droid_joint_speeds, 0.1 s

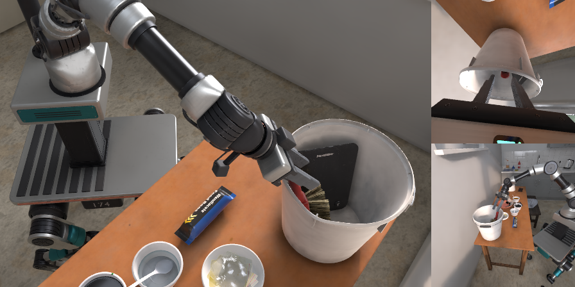R joints 59 42 14 75 36 47 -80, 573 -431 265, 65 10 -76, -15 99 0, 47. Torso joints 155. Camera 349 -899 951, 5 63 -77, 100 -8 -1

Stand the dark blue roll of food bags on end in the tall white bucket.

[0.28, -0.25, 0.02, 0.00, -0.08, 0.54, -0.19, 0.51, -0.001]
